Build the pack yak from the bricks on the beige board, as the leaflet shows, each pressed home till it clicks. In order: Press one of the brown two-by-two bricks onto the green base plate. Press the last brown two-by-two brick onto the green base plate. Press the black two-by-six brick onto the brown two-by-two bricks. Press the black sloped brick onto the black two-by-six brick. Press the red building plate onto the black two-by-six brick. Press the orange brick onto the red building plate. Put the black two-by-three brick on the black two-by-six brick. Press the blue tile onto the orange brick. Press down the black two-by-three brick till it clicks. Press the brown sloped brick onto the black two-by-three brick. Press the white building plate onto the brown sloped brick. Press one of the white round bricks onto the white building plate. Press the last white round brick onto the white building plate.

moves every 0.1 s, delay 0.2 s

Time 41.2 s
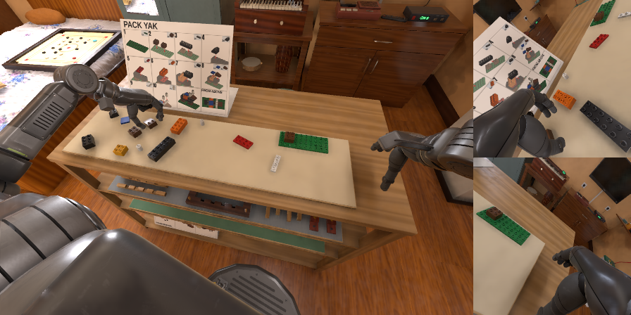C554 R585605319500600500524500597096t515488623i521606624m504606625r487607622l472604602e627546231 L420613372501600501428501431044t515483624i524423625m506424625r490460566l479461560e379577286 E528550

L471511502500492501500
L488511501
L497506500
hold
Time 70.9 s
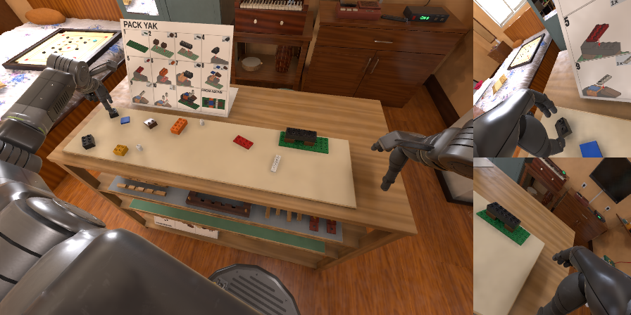C554 R585605319500600500524500597096t515488623i521606624m504606625r487607622l472604602e627546231 L375617400500600500550500413044t515483625i524424625m506424625r490460566l479461559e385573300 E528550

L500518499t500488500i500512500m500512500
L500510499t500488500i500513500m500512500
Lt500498500i500505500m500509500
L501501498t501489497i499505498m500503498r500500499l500500499
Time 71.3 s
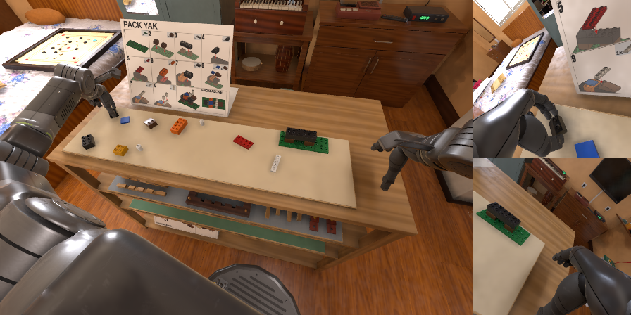C554 R585605319500600500524500597096t515488623i521606624m504606625r487607622l472604602e627546231 L374624400500600500550500413029t515476625i524432626m506431625r490460566l479461559e387577300 E528550

Lt502478493i498509496m499507496r500500497l501500497
Lt503469489i497513495m499511494
Lt503471490r500500497
Lt503471490i498516496m499513495r500500497l501500498
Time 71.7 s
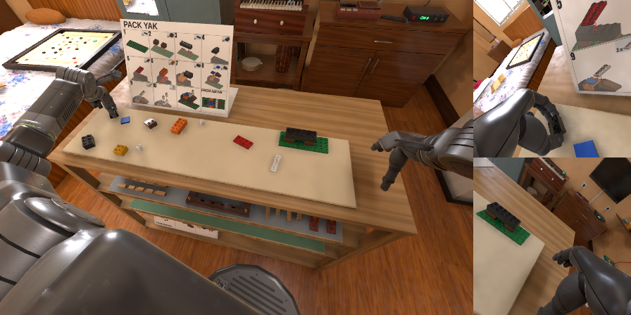C554 R585605319500600500524500597096t515488623i521606624m504606625r487607622l472604602e627546231 L374625401499600500550500413027t515475625i524434626m507433625r490460565l479461558e387577300 E528550

L500498499i498516495l501500498
L500489499r500500497l500500498
L500478499r500500497l500500498
L501472499
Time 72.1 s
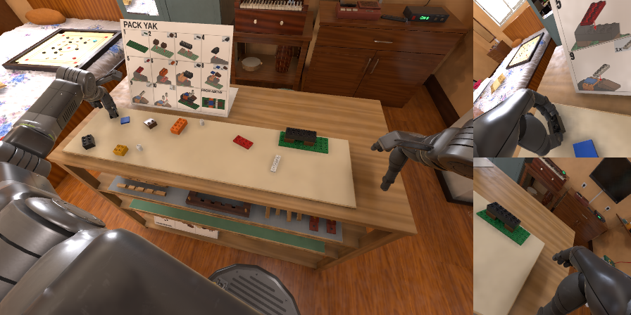C554 R585605319500600500524500597096t515488623i521606624m504606625r487607622l472604602e627546231 L374625401500600500550500413026t515474624i524434626m506433625r490460561l479461555e387577300 E528550

L501474498r500499498l500499498
L501483499
L501493499
Lr500499499l500499499
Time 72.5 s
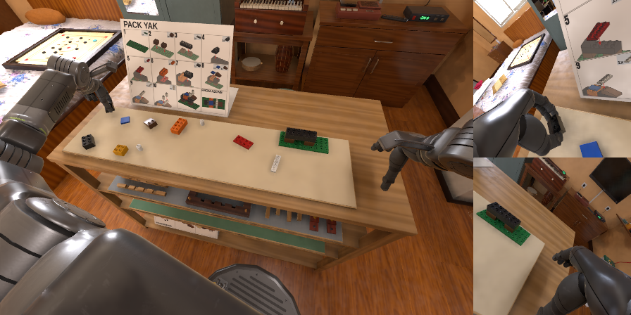C554 R585605319500600500524500597096t515488623i521606624m504606625r487607622l472604602e627546231 L374617400499600500550500413026t515474624i523434626m506433625r490460558l479461553e385573300 E528550

hold
hold
L516497495500502500500r499499499l500499499
L532497492500504500500e495498493
L551496488500506500500
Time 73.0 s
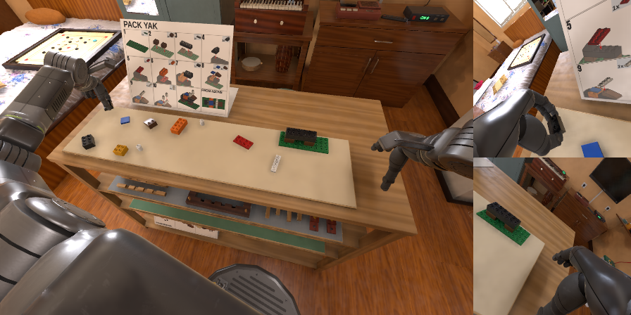C554 R585605319500600500524500597096t515488623i521606624m504606625r487607622l472604602e627546231 L374616400500600500550500413026t515474624i523434626m506433625r490459557l478459552e385573300 E528550

L562496486500507500500
L568496484500509499500
L569497484500509499500
L568496483500509499500
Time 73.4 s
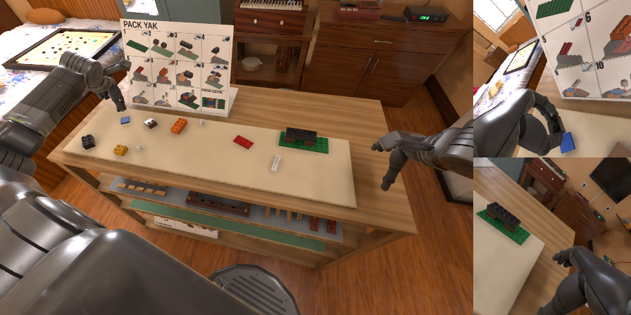C554 R585605319500600500524500597096t515488623i521606624m504606625r487607622l472604602e627546231 L392615397499600500543500410026t515474624i523434626m506433625r490458556l478458551e384573297 E528550

L568496482500509499500
L567496482500509499500
L568496484500509500500
L568495485499509500500
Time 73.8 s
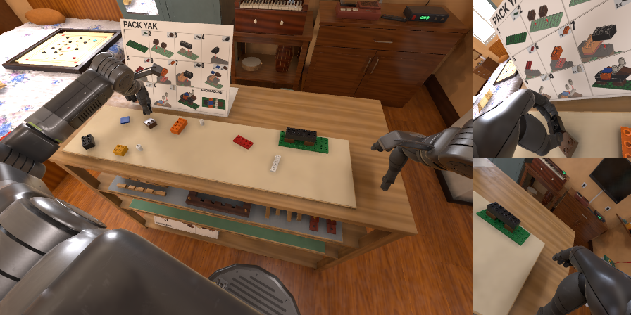C554 R585605319500600500524500597096t515488623i521606624m504606625r487607622l472604602e627546231 L418614390500600501532501405026t515474624i523434626m506433625r490458556l478458551e386577299 E528550

L569494486499509499500
L568495485500509499500
L569496484500509499500
L568497482500509500500
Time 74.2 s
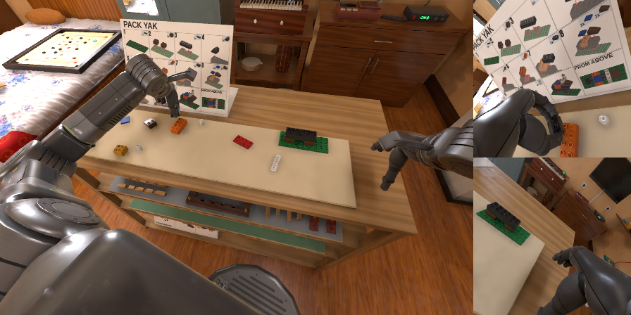C554 R585605319500600500524500597096t515488623i521606624m504606625r487607622l472604602e627546231 L445612384500600500521500402026t515474624i523434626m506433625r490458556l478458551e395584306 E528550

L568496482500509500500
L567495483500509499500
L567495484500509499500
L567495485500509499500e550507518
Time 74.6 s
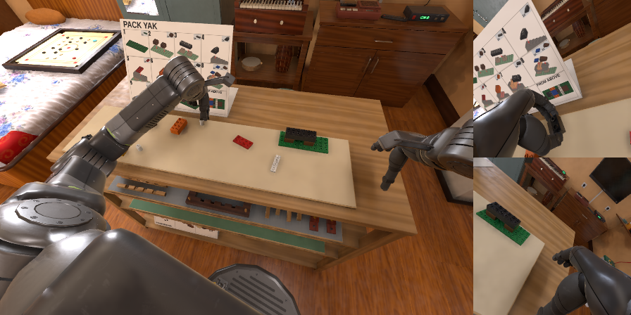C554 R585605319500600500524500597096t515488623i521606624m504606625r487607622l472604602e627546231 L472611378500600500508500400026t515474624i523434626m506433625r490458556l478458551e411593315 E528550

L567495485500509500500e551503516
L568494485500509499500e553501514
L567493484501508499500
L566495483501508499500
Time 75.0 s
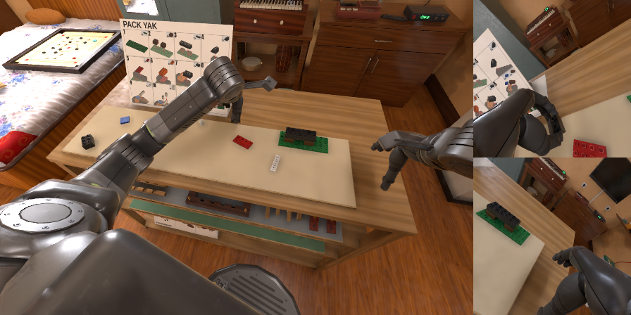C554 R585605319500600500524500597096t515488623i521606624m504606625r487607622l472604602e627546231 L499610372501600500496500400026t515474624i523434626m506433625r490458556l478458551e431596322 E528550

L564496483500509500500
L558497484500508500500
L549498485500506499500
L531505490501504499500
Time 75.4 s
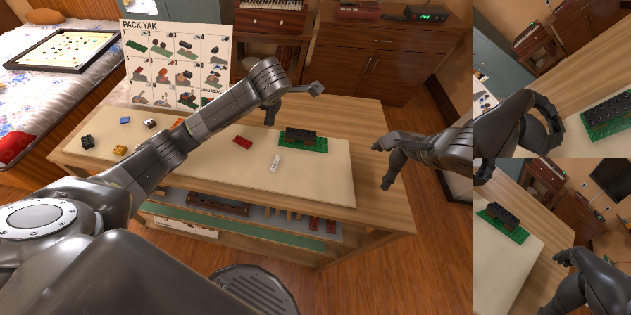C554 R585605319500600500524500597096t515488623i521606624m504606625r487607622l472604602e627546231 L525608366501600500484500401026t515474624i523434626m506433625r490458556l478458551e452596325 E528550

L515512494
L504511498500501499500
hold
hold
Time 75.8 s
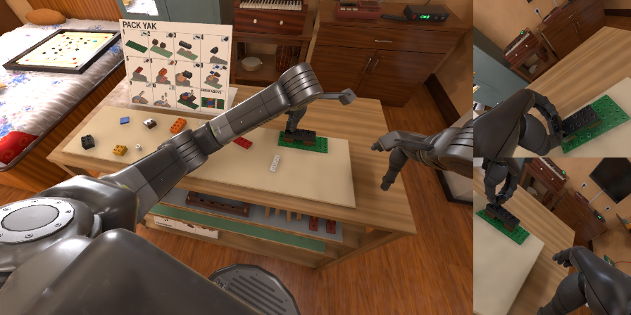C554 R585605319500600500524500597096t515488623i521606624m504606625r487607622l472604602e626546231 L539610362501600500478501402026t515474624i523434626m506433625r490458556l478458551e463596324 E528550

hold
hold
hold
L497499500
hold
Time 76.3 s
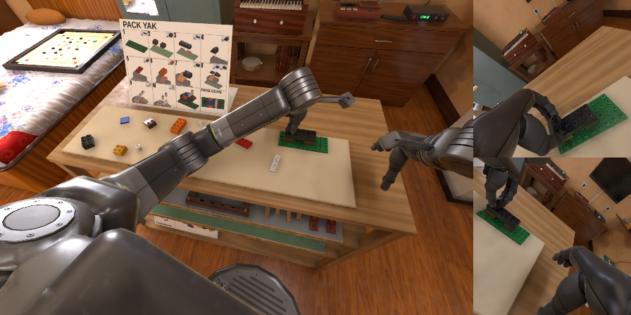C554 R585605319500600500524500597096t515488623i521606624m504606625r487607622l472604602e626546231 L540611362502600500478500403026t515474624i523434626m506433625r490458556l478458551e463597323 E528550

hold
hold
L498500499501500501500
L498501499
L499503499
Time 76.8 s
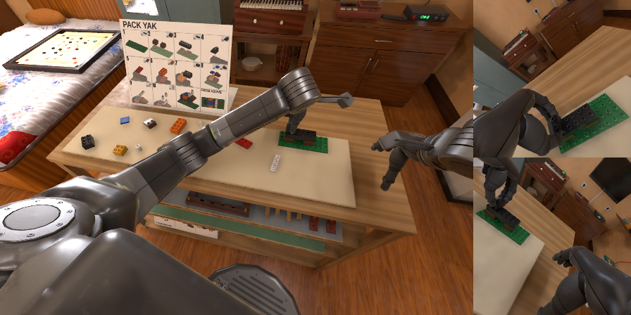C554 R585605319500600500524500597096t515488623i521606624m504606625r487607622l472604602e626546231 L540611362502600500478500403026t515474624i523434626m506433625r490458556l478458551e462597323 E528550

L499504499
L499505499t502471489r500499499
L499504499
L499504499
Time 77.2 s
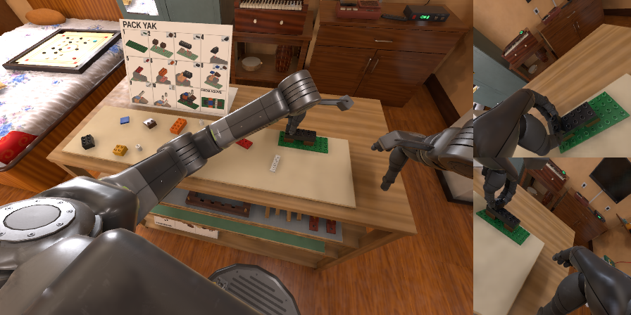C554 R585605319500600500524500597096t515488623i521606624m504606625r487607622l472604602e626546231 L539613362501600501478501403025t515474624i523434626m506433625r490458556l478458551e462597323 E528550

hold
hold
L499506499
L499508499
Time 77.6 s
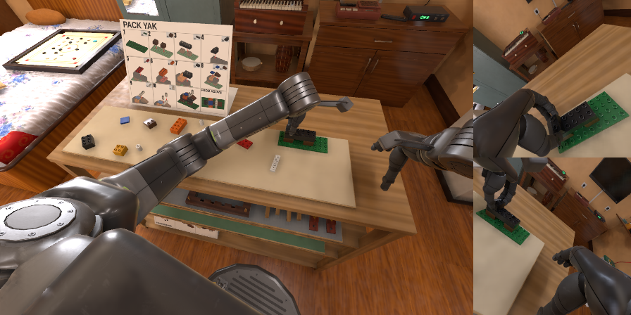C554 R585605319500600500524500597096t515488623i521606624m504606625r487607622l472604602e627546232 L540613362501600501478501403025t514474624i523434626m506433625r490457556l478458551e462598323 E528550

L499509499e496501499
L499509499
L499509499
hold
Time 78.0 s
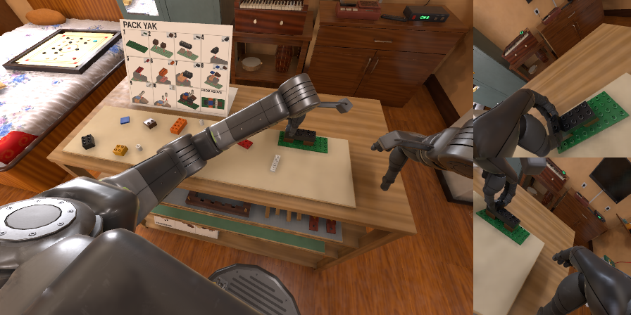C554 R585605319500600500524500597096t515488623i521606624m504606625r487607622l472604602e627546232 L540614362501600501478502402025t514474624i523434625m506433624r490457556l478458551e462598323 E528550

hold
L499504499t501485496i500508498m500506498
L499501499t501500500i500500501m500501500
L499499499t500501500i500499500m500499500
Lt500501500i499499500m500499500
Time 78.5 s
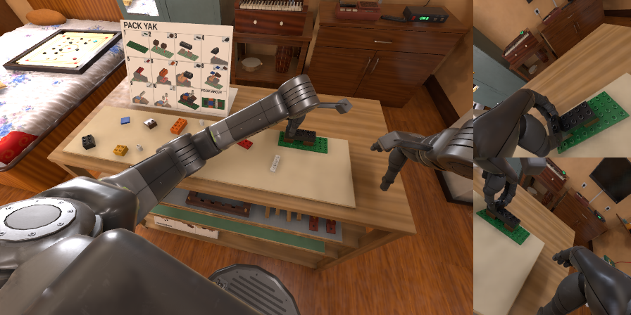C554 R585606319500600500524500597096t515488623i521606624m504606625r487607622l472604602e627546232 L540614363501600501478502402026t514475624i523434625m506433625r490457556l478458551e462598323 E528550

L499498498t500501500i500498499m500498500
L499497498t500502500i500497500m500497500
L499490499t500506500i500493500m500493500r500501504l500501503
L499483500t501505500r500501503
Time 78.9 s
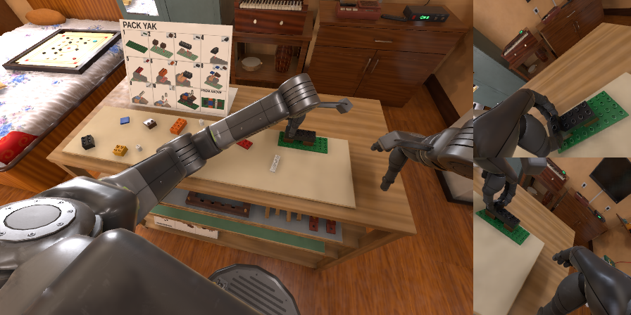C554 R585605319500600500524500597096t515488623i521606624m504606625r487607622l472604602e626546231 L540614362501600501478501403031t514477624i523431625m506431625r490457556l478458551e462597323 E528550

L500480500500500501500t501503500i500496500m501497500r500502507l501502506
L500483500r500501504l500501503
L500489500l500500503
L499495500i501500500r500500502l500500502
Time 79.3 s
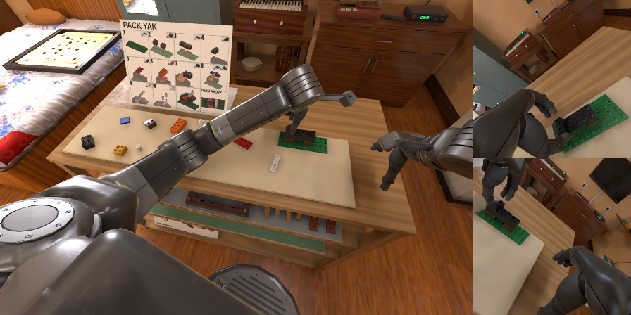C554 R585605319500600500524500597096t515488623i521606624m504606625r487607622l472604602e627546231 L540609362500600501478501403042t514482624i523425626m506425625r490459561l478460555e463595324 E528550

Lr500500502
Lr500500502
L499499499r500500502l501500501
Li500499500m500501500
Lt500507501i498491501m499509496
Lt500518502i495480501m498524480
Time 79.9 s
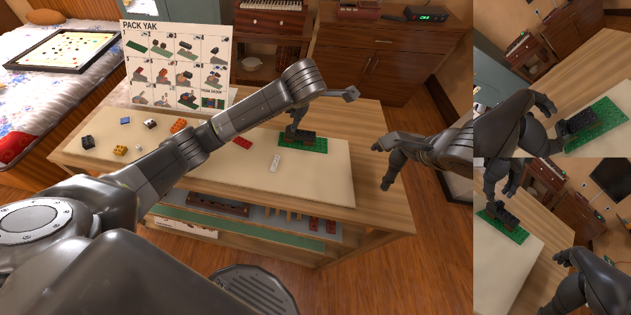C554 R585605319500600500524500597096t515488623i521606624m504606625r487607622l472604602e626546231 L540607362500600501478501402042t514482624i524425626m507425625r490459565l478460558e464594325 E528550

Lt500526500i495474499m499530460
Lt501523498i494479497m501520461l500501501
Li496489497m501507475
Li497496498m501500488
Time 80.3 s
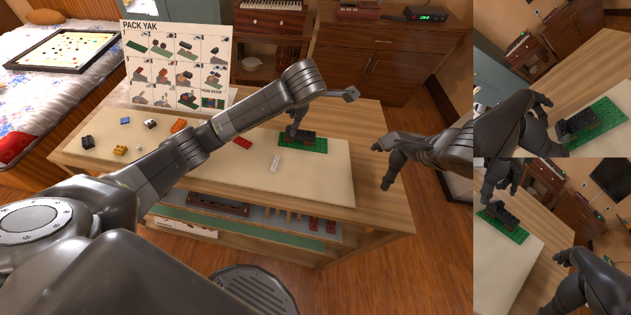C554 R585605319500600500524500597096t515488623i521606624m504606625r487607622l472604602e626546231 L540607362500600501478501403060t514503625i519401626m505454595r490459565l479460559e464594325 E528550

Lm500500493
Lm500500496
L496500500500501500500t500493501i500502500
L483503501500504500500t500487501i500507500
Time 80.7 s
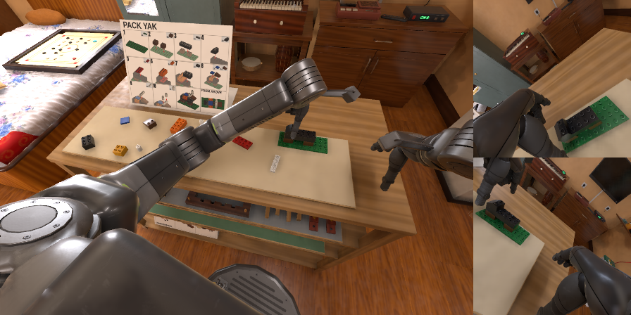C554 R585605319500600500524500597096t515488623i521606624m504606625r487607622l472604602e626546231 L540607362500600501478501403070t515512623i516397625m506456575r490460566l478461560e464594325 E528550

L468507502500508500500t500485500i500511500
L451510503500511500500t500488495
L441512504500514500500t499489488i499509491
L436514504499516500500t500489484i500512483e425501490
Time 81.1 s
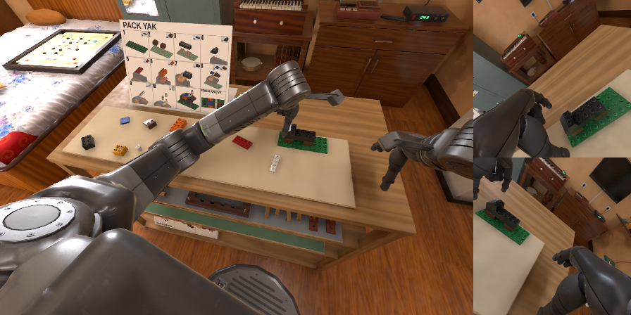C554 R585605319500600500524500597096t515488623i521606624m504606625r487607622l472604602e626546231 L532609363500600501471501404050t516498624i516408626m506456575r490460566l478461560e457596325 E528550

L436514504499517500500t501490487i501511484e423495486
L439513503500516500500i502509490
L446514503500514500500i500503497
L463516501500509500500t500496499i500503499
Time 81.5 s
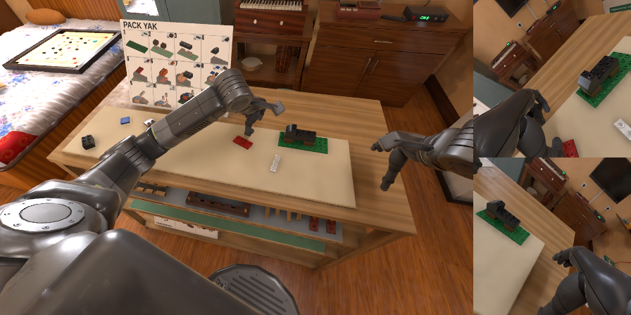C554 R585605319500600500524500597096t515488623i521606624m504606625r487607622l472604602e627546231 L507615364500600500451500413029t516484608i516423609m506456575r490460566l478461560e429597321 E528550

L480516500500505500500i500502499m500500499
L493511499t500492498i501507498m500500497r500500498l500499498
Lt500501500i500501500m501500500r500500501l501500500
Lt501496499i501506499m500500499r500500499l501500499
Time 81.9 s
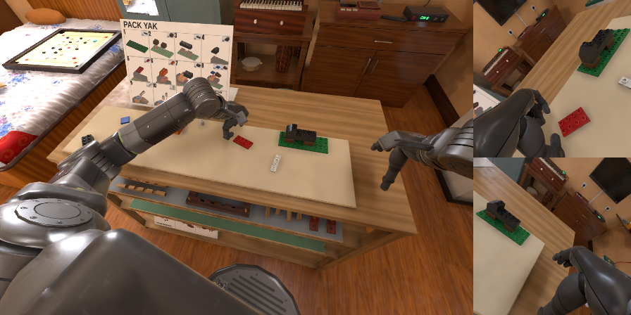C554 R585605319500600500524500597096t515488623i521606624m504606625r487607622l472604602e627546231 L494621365500600501441501419023t516479606i517427607m506456574r490460566l478461560e411594314 E528550

Lt500503501i499497501m500500502r500500501l500500501
hold
Lm500500501l500500501
hold
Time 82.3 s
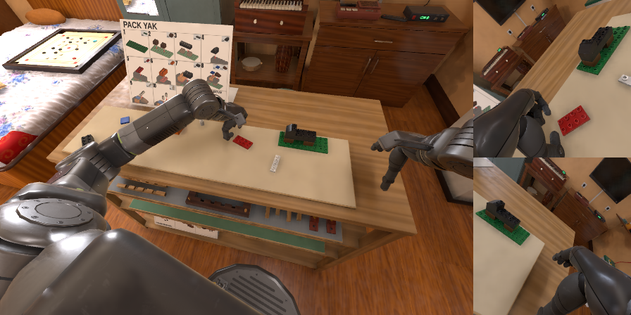C554 R585605319500600500524500597096t515488623i521606624m504606625r487607622l472604602e627546231 L494621365500600501441500419019t517477606i517430607m506456574r490460565l479461559e410594313 E528550

L501499499
hold
hold
hold
L500507499
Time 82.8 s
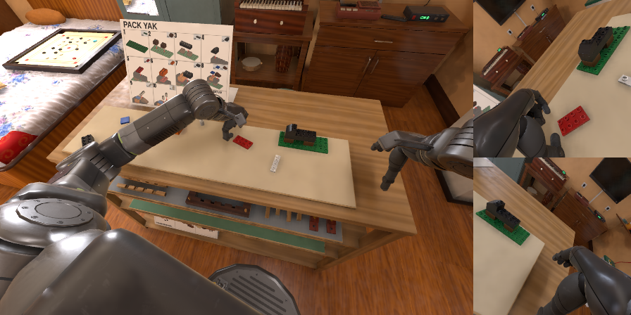C554 R585605319500600500524500597096t515488623i521606624m504606625r487607622l472604602e627546231 L494622365500600501441500419023t516479606i517427607m506456574r490460566l479461560e411594313 E528550

L500515499
L500519498
L500517497
L500513498
L500510498
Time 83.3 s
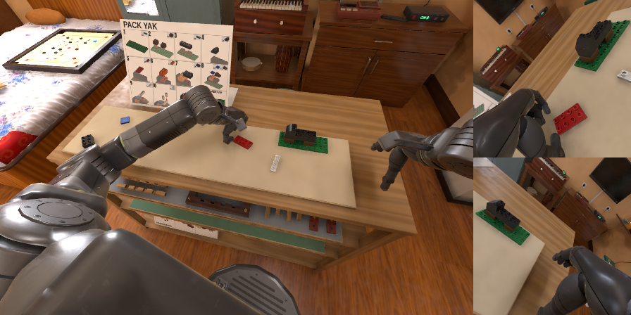C554 R585605319500600500524500597096t515488623i521606624m504606625r487607622l472604602e627546231 L494626365500600500441500419023t516479606i517427607m506456574r490460566l479461560e410596312 E528550

hold
L499501499
Li500500501
Lt501495500i501504501
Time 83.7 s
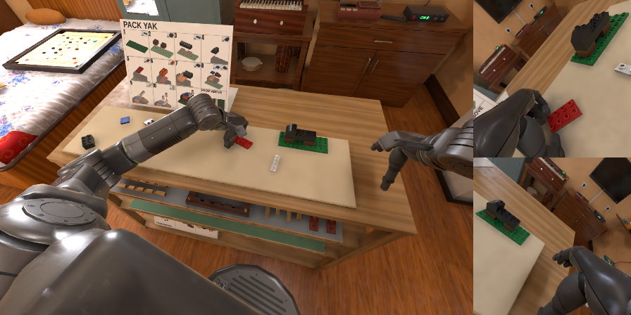C554 R585605319500600500524500597096t515488623i521606624m504606625r487607622l472604602e627546231 L495631365500600501441501419023t516479606i517427607m506456574r490460566l479461560e410597311 E528550

hold
Li500505500
Lt500498500i500505500
Li500505500
Lt499502500i500501500
